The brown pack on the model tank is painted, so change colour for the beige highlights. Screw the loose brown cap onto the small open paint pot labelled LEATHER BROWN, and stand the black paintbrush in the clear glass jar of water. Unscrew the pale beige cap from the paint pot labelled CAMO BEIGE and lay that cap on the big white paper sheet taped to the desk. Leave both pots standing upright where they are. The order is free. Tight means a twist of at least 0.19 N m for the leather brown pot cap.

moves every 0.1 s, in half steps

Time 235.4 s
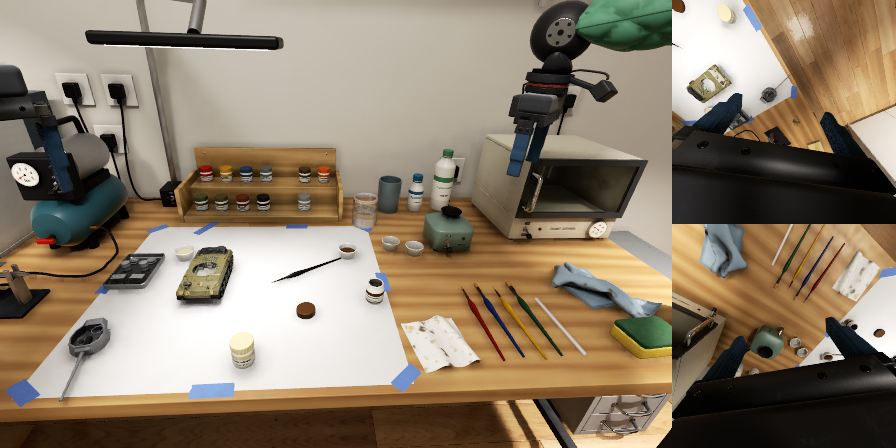C527 R587548401500600500433500426110e684466321 L411538329500600500433500426110e399527211

R500496496 L500496496
R485502493500488500500 L515506502506492499500e505500508
R462512488500470500500 L539520513513478494500e498496499
R440524484500454500500 L562534522519466488500e495500492
R426530480500446500500 L575540528521460485500e506526499
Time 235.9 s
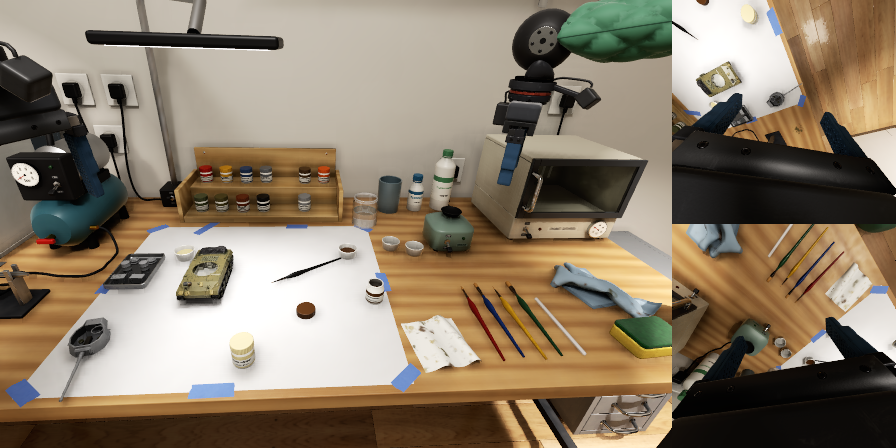C527 R578551399500600499453499412110e682474326 L420543333504599510448510415110e398526208

R422532477502446501497 L579544528521458485500e516552508
R429530477502450501500 L578542525519462484500
R437526480500454500500e457698546 L569536522517466485500
R434526480500452500492e444708541 L571536523518466483491
R422530477502448501500 L580542526520462479500
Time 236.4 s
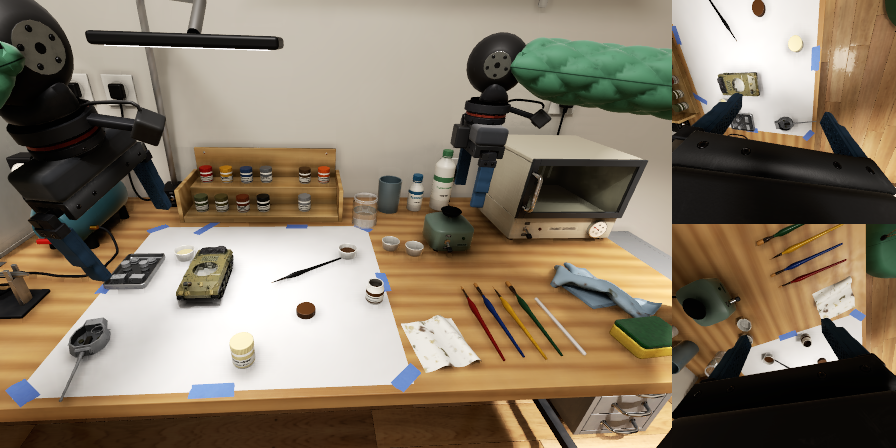C527 R559560394500600499497499400099e674511337 L440555341512595529482531407110e402541208

R416534476503444499492 L585546530519462477484
R410536474501440498500 L589548532520460472500
R405538474500436500493 L593550532520458468493
R407538475500436500500e408578527 L594550530518458467500e557592510
R407538475502436501492e414548529 L596550531518458467493e563592509
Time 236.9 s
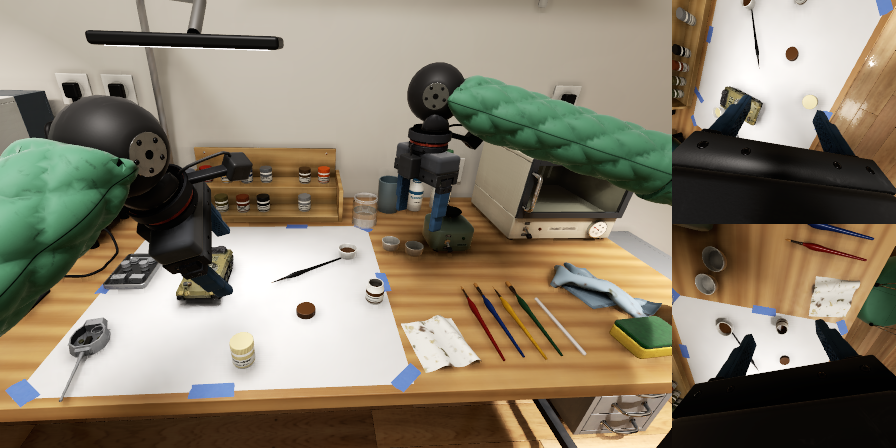C527 R535571388500600500551499414076e653541344 L463568350521584550527544414080e413563209

R407536475502436501500e413544526 L598548533518460464500e573596508
R410536474502436501493 L596548531517464461493e581598506
R407540475500436500500 L596550531516464458500e591600502
R411540477500438500492 L590550533516466458493e597598499
R412540475500438500500 L590548533515468457500e606596500
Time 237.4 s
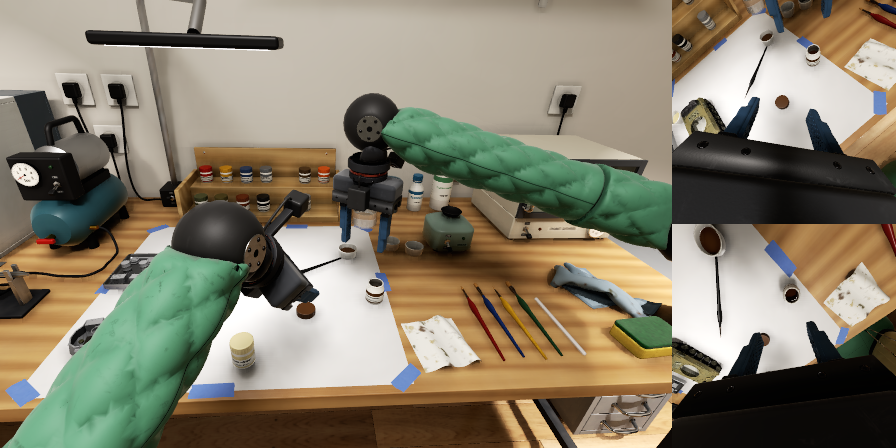C527 R511582383501600500590499457061e632552349 L488582359529566569568537436066e434589209

R413544477502438501497 L590548533513470456494e614590498
R413548477502438501500 L589550534512472454500e623586496
R419550478502438501500 L586554540514474452500e630578496
R434554480500440500500 L580556543512476454500e631568497
R452550486499452502500 L574556544510480457500e635554502
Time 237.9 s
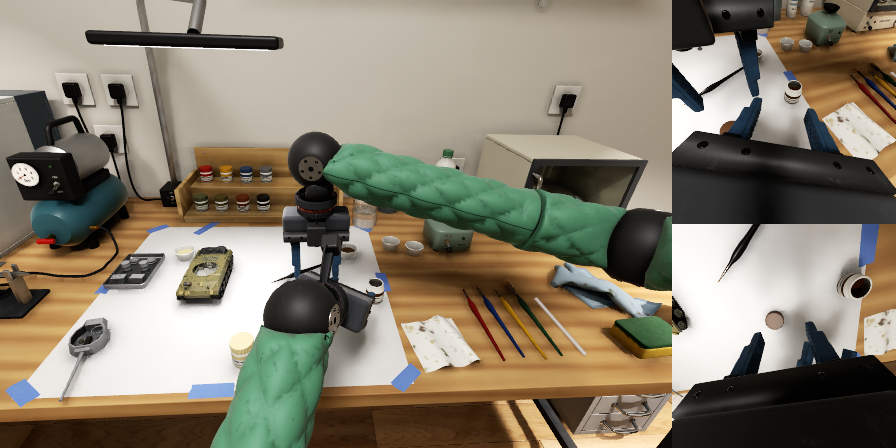C527 R490596378501600500599499511058e613560350 L510597370534545582590508458060e465611207

R475542491501474503500 L561556545508488472500e615534513
R489528495 L547550541504494486503e571508523
L527538533e518488528
L512522519e496484521
R499496497 L503508507500498500495e498488515
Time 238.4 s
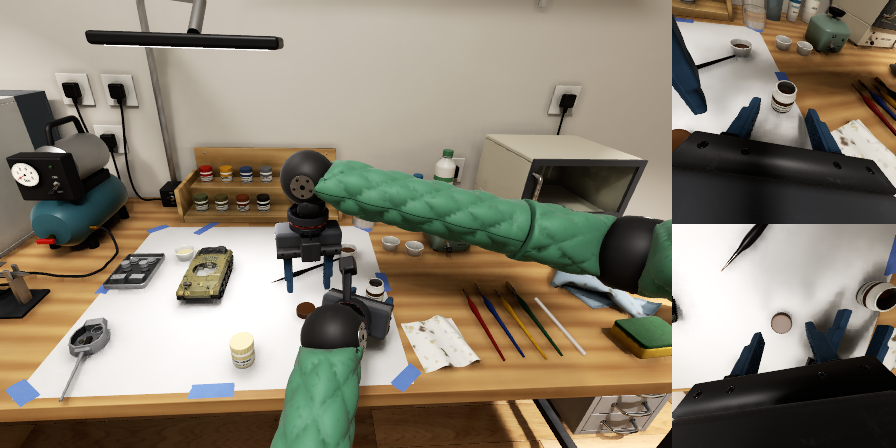C527 R488601377500600500598500518058e610562350 L519607379535539585592500462063e480614210

L503498499e501494510
Le499494509
hold
hold
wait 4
R500494496 L499494497
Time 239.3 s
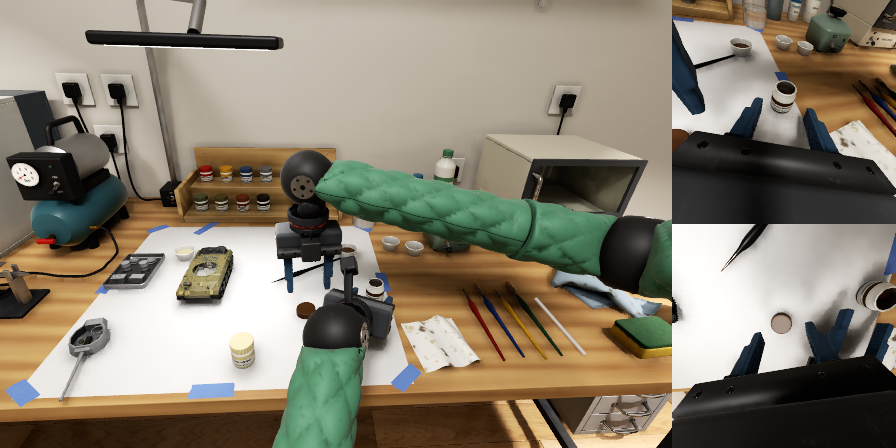C527 R488601377500600500598500518058e610562350 L519607379535539585593500462058e480614210

R499492494 L499492494
hold
hold
hold
R496512491 L504506509
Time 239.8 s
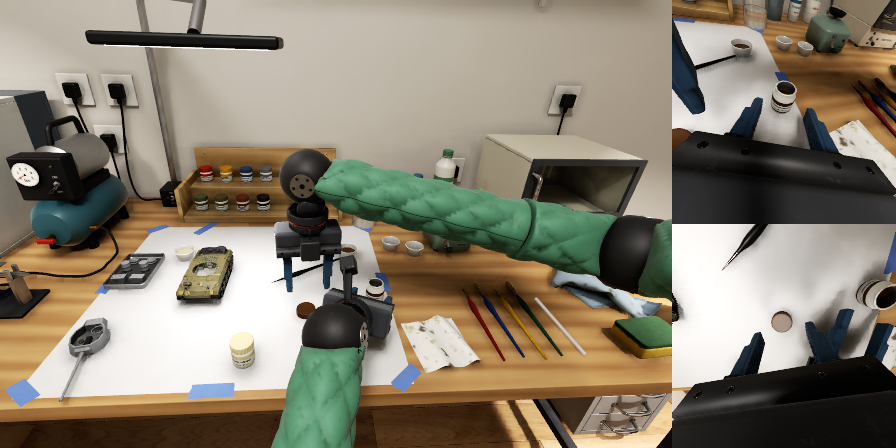C527 R488601377500600500598500518058e610562350 L519607379535539585593500462058e480614210

R492530486 L509514520503502499500
R493546489 L513518529e493474534
R496550495501500498500 L512516533e492470540
R498542496 L511510528e493472538
R499530494 L512506519e490476531
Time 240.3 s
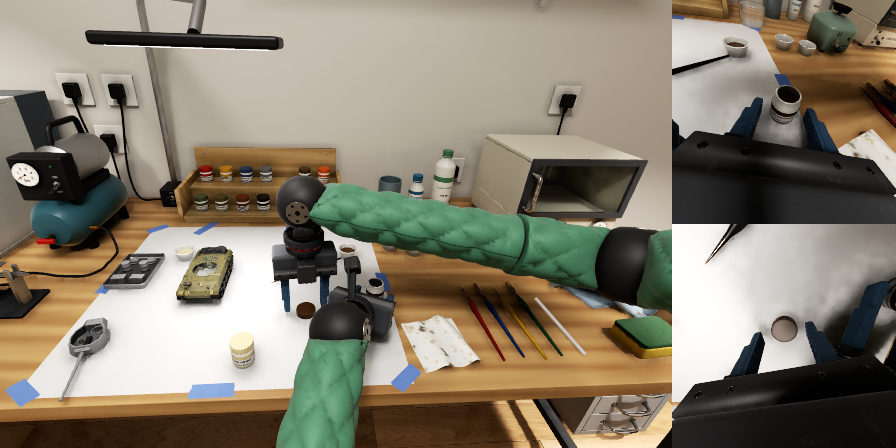C527 R486612375501600500598499518058e609566348 L521612386536539585592500462058e480610216

R500512496
hold
hold
R501496498500500500475 L501496498500500500460
L501498498500500500460
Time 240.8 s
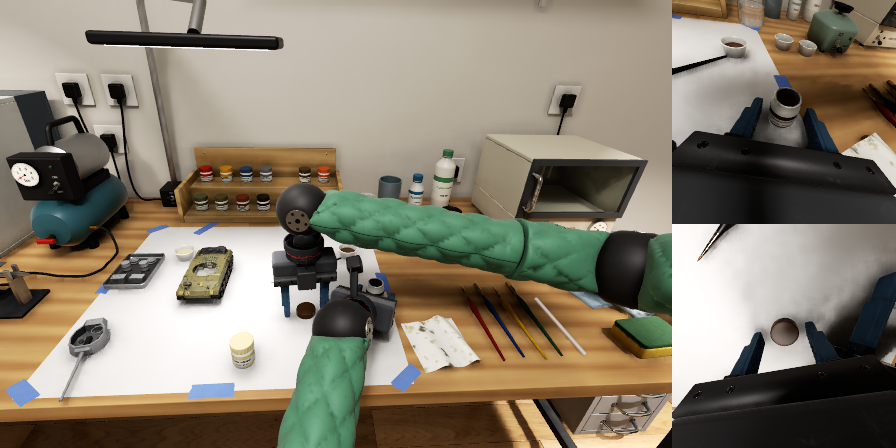C527 R487614375500600500598500518058e609567347 L522612388535538585592500462058e479609217

L501496498500500500460
L499496497500500500460
L499494497500500500465
hold
R499494497500500500496
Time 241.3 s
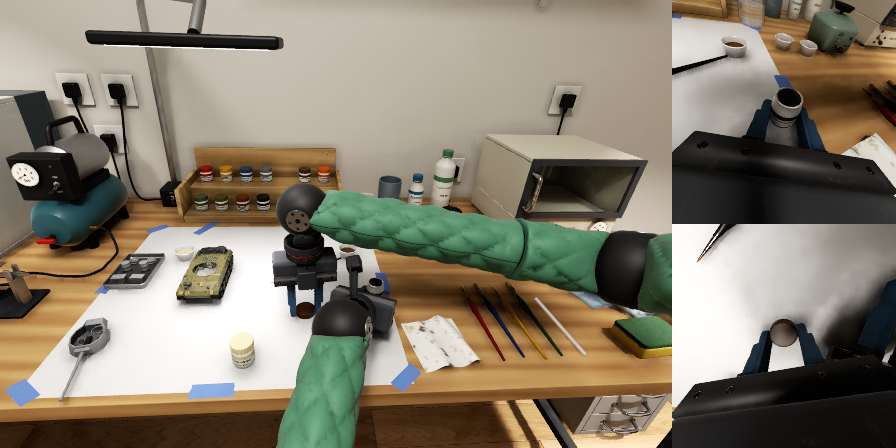C527 R487614375500600500598500518036e609567347 L522612388535539585592500462034e479609218

hold
hold
hold
hold
hold
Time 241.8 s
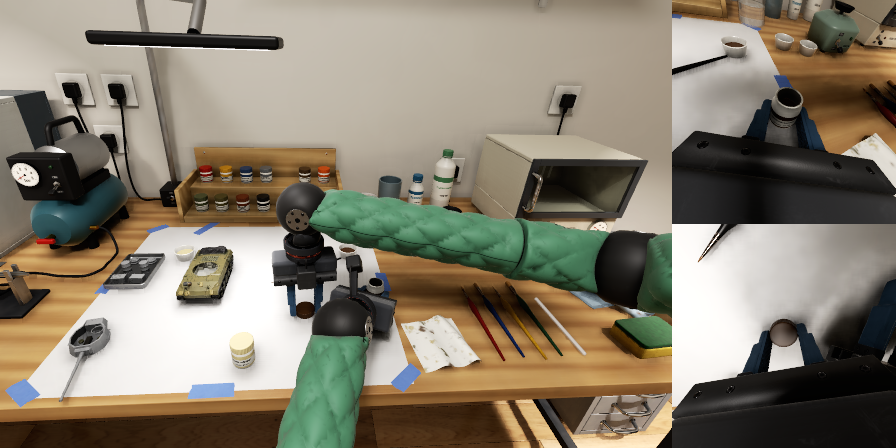C527 R486614375500600500598500518036e609567347 L522612388535539585592500462034e479609218

hold
hold
R501498498 L504496498
hold
R501496498
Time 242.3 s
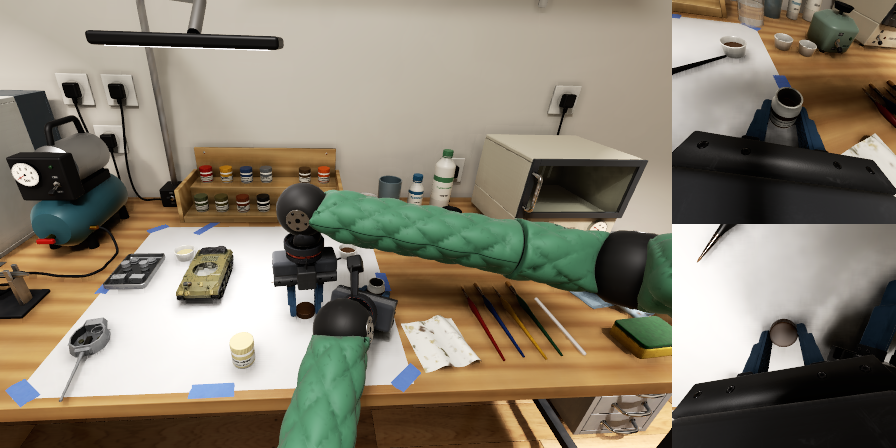C527 R487614375500600500598500518036e609567347 L522612388535539585592500462034e479609218

L499496497
hold
R501492498
R501470498
R501444498500496500500
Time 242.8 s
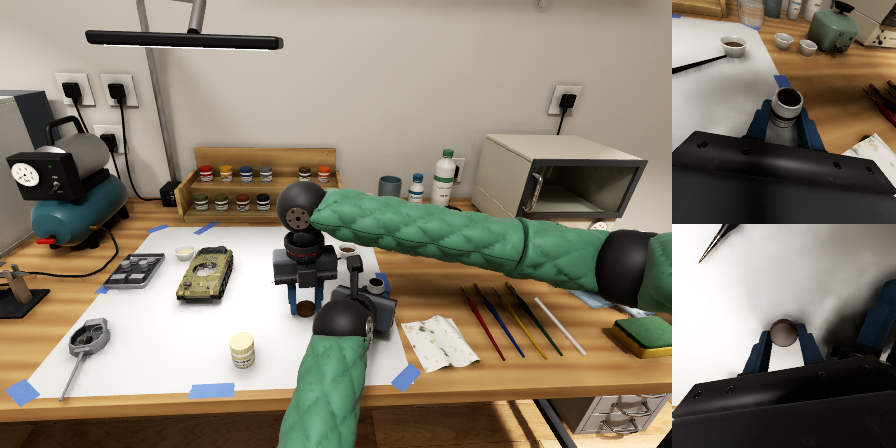C527 R487612375500600500598500518036e609566348 L522612388535539585592500462034e479609218

R502420497500488500500
R510406499500482500500
R532410508500478500500
R559428515500476500500
R579456521500476500500
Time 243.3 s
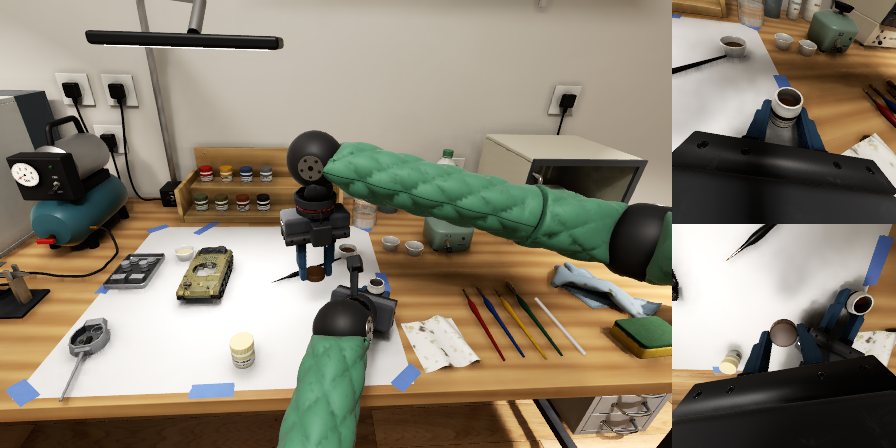C527 R493592377500600500594500533036e615557351 L522612388535539585592500462034e479609218

R591480524498478499500
R596494527498478499500
R593502525500478500500
R582514523500476500500
R565524517500478500500
